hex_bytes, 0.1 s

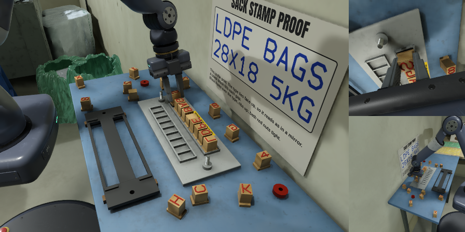R 1 411 672, 17 98 -13, 92 -11 38, 25. Camera 460, 0 59 81, 100 1 0

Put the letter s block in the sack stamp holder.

7FD7FA81683A85B801DF5
